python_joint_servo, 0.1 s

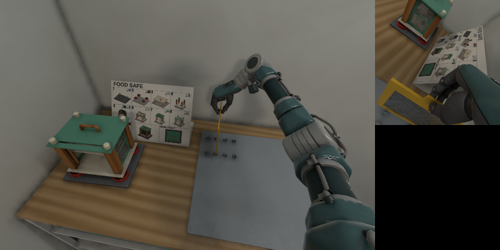R joints 66 39 -39 48 86 -86 -66, 663 -310 248, 0 0 -100, 43 91 0, 1, tips 15 39 124, 23 55 125, 5 55 125, -10 43 56, -22 42 51. Torso joints 845. Base. Head -15 43. Camera 135 -26 721, 70 -19 -69, -26 -97 0
arm.servo_j([1.143, 0.689, -0.683, 0.843, 1.510, -1.503, -1.155])
arm.gripper.move(0.001)
arm.move_thumb(0.015, 0.039, 0.124)
arm.move_index(0.023, 0.055, 0.125)
arm.move_middle(0.005, 0.055, 0.125)
arm.move_ring(-0.010, 0.043, 0.056)
arm.move_little(-0.022, 0.042, 0.051)
torso.move(0.845)
base.move(0.000, 0.000, 0.000)
head.move(-0.261, 0.757)

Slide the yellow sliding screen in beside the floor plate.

arm.servo_j([1.127, 0.738, -0.692, 0.989, 1.521, -1.480, -0.999])
arm.gripper.move(0.000)
arm.move_thumb(0.017, 0.056, 0.118)
arm.move_index(0.022, 0.047, 0.123)
arm.move_middle(0.005, 0.047, 0.122)
arm.move_ring(-0.010, 0.044, 0.056)
arm.move_little(-0.021, 0.041, 0.051)
